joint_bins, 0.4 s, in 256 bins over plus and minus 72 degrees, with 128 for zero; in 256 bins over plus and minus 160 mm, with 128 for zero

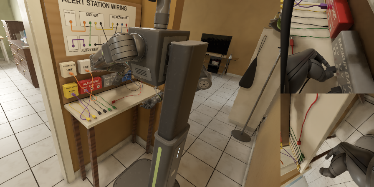R joints -43 28 -6 107 98 -40 45, 223 -131 836, 17 98 7, 47 -1 -88, 16, tips 13 19 104, 13 60 105, 6 36 62, -8 34 55, -18 33 50. L joints 66 -7 -101 68 41 -76 -151, 538 -125 910, 67 -45 -60, 11 -73 67, 4, tips 13 -27 104, 13 -50 105, 6 -38 53, -8 -36 47, -18 -35 42. Torso joints 830. Base. Camera -367 602 1386, 58 -69 -44, -74 -67 7

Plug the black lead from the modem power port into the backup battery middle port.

128 128 128 128 128 128 128 52 128 128 128 128 128 128 128 128 128 128 128 128 128 128 128 128 127 129 124 130 128 126 0 128 127 128 128 129 127 128 128 128 128 128 128 128 128 128 128 128 128 128
